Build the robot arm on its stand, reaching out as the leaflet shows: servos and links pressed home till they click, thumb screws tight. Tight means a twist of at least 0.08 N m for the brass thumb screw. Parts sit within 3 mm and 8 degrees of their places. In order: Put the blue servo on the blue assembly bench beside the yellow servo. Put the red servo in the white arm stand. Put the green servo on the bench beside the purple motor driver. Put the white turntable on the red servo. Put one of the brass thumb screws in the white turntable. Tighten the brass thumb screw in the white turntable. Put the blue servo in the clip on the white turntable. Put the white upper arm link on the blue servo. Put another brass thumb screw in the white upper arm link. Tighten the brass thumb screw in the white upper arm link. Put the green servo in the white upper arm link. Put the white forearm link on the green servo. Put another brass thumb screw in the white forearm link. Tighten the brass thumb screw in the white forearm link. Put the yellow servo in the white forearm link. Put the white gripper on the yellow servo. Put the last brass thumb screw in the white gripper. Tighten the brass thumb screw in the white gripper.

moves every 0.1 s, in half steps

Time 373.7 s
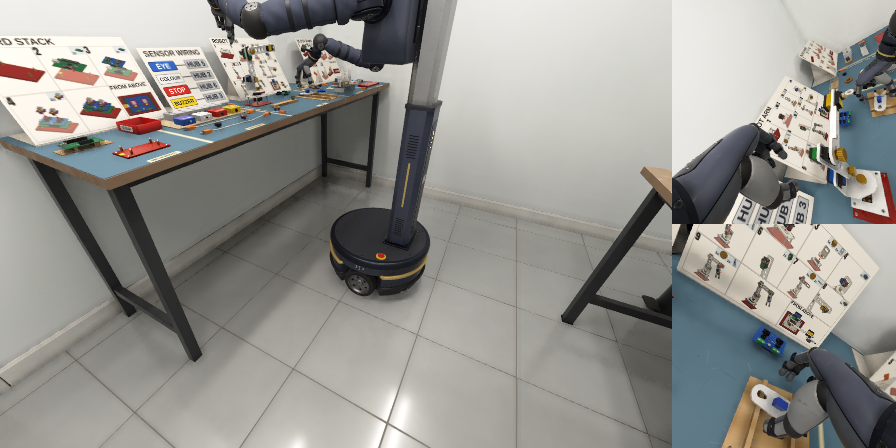C534 R457555670499600499421500561061t515504625i523581626m506580626r490540566l478539560e553527676 L389504606497597526511526404020t515477624i515429625m506457574r490460566l478460560e439492515

Rt500504500i501500500
Rt500501499i500497499m500497499l501500499
Ri500499500m500500499l501500500
R500502500t500502500i500499500m500499500
R503512503t500502500i500501500m500502500
R507524507500502500500t500504500i500499500m500499500
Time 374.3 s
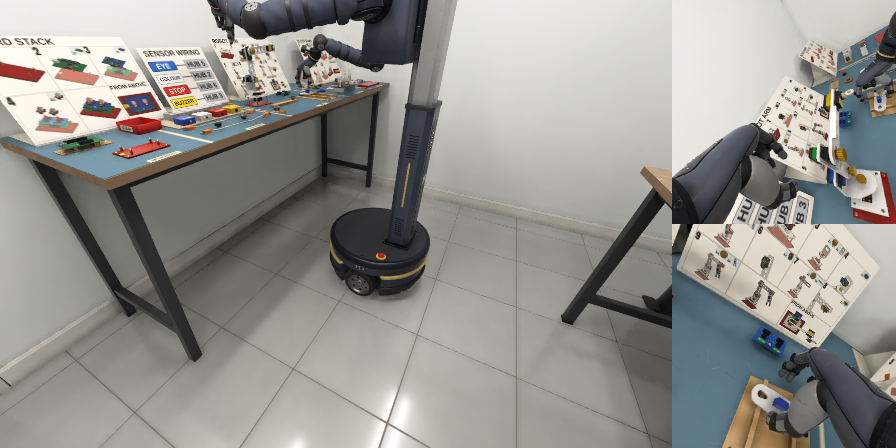C534 R457556670499600499421500561050t515513624i524578626m506578625r490540566l479539560e554528676 L389504606497597526511526404020t515477624i515429625m506457574r490460566l478460560e439492515

R509530505500504500500t500504500i500498500
R507530504t500502500i500499500m500499500 L500500500
R503526503t500505500i500497500m500498500
R500522500t499500500i500501500m500500501
R500514500t500499500i500501500
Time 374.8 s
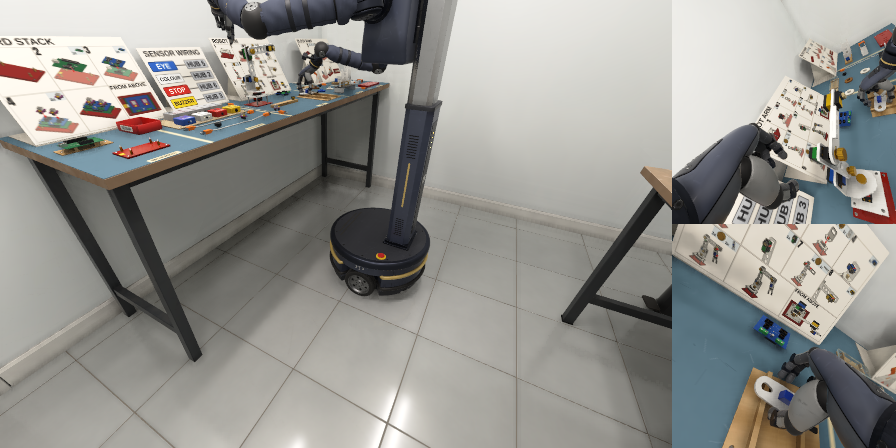C534 R459564671499600498422500562043t515518624i523576625m506577625r490540566l479539560e556530675 L389504606497597526511526404020t515477624i515429625m506457574r490460566l478460560e439492515

R500506500t500498500i500501500m500501500
hold
R500500500
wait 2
Rt500505500i500495500m500495500
R501500499
Rt500505500i500495500
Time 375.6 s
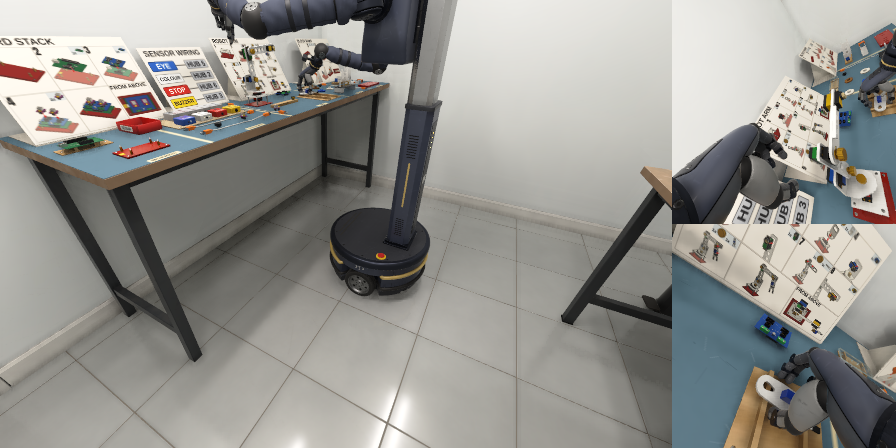C534 R459565671499600498422500562039t515519624i523573626m506574625r490540566l479539560e557530675 L389504606497597526511526404020t515477624i515429625m506457574r490460566l478460560e439492515

Rt500504500i500495500m500495500
Rt500504500i500495500m500495500
Rt500504500i500495500m500495500
Rt500501500i500499500m500499500
Rt500507499i500497499m500498499l500500499
Rt501513497i499495498m500495498r500500497l500500498
Rt501517496i499492498m500493498l500500497
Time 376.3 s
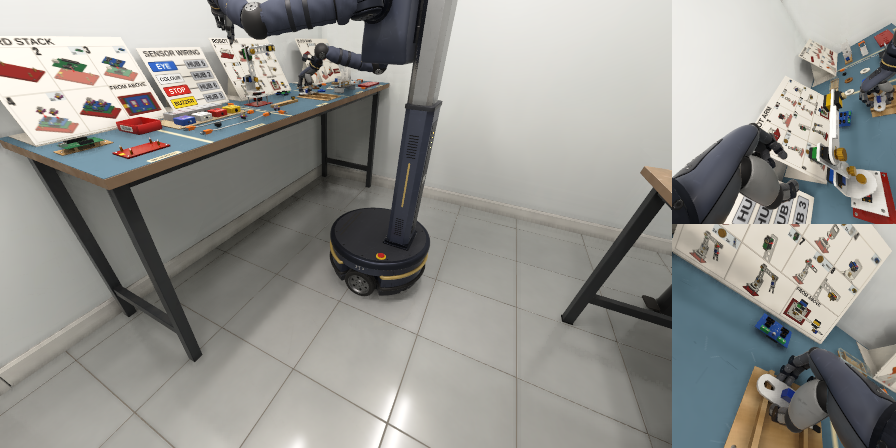C534 R459565671499600499422500562031t515523624i524568625m507570625r490540564l479539558e557530675 L389504606497597526511526404020t515477624i515429625m506457574r490460566l478460560e439492515

hold
Rt501516496i499491498m499492497r500500497l501501497
hold
Rr500500497l501501498
Rm500492498r499500497l500500498
hold
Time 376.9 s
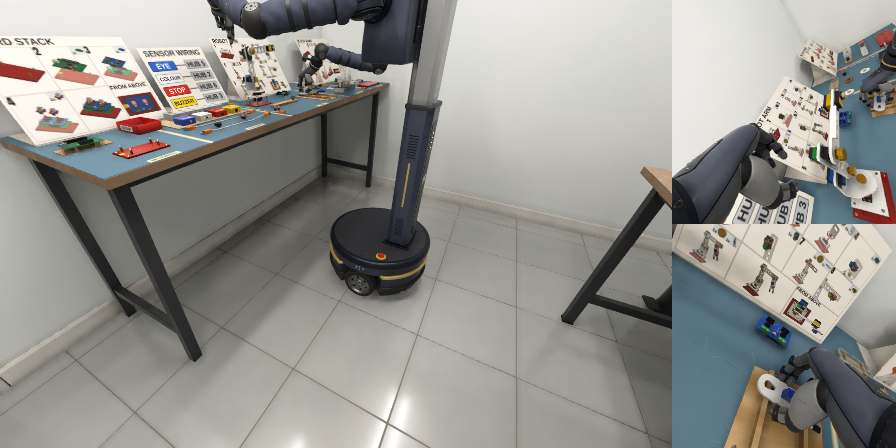C534 R459565671499600498422500562030t515524624i523568625m506569625r491540560l479540554e557530675 L389504606497597526511526404020t515477624i515429625m506457574r490460566l478460560e439492515

Rr500501497l500500498
R501490499
R501474499
R499458499499502504500r499501499l500501499e495486512
R495444493499506513500
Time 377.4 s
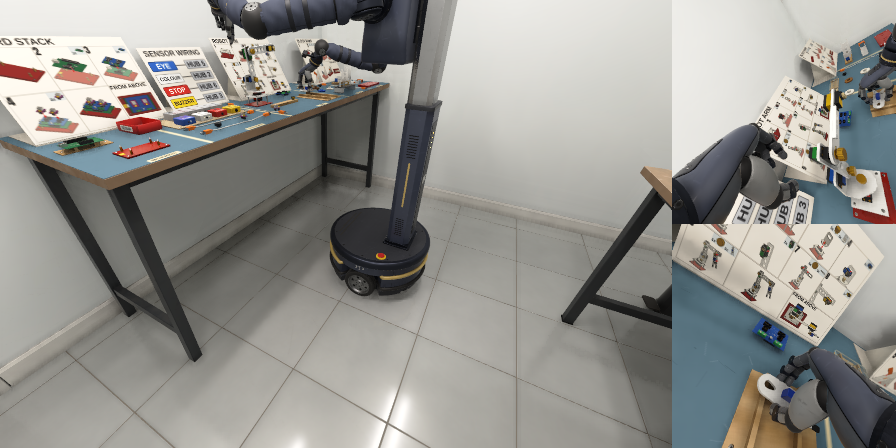C534 R459560671497600498422499563030t515524624i523568625m506570625r490541557l479540552e556529676 L389504606497597526511526404020t515477624i515429625m506457574r490460566l478460560e439492515

R493442483500512521500
R490448472500518533500r500501499l500501499
R488458465499522543500
R485466463499524545500
R484466461500524548500
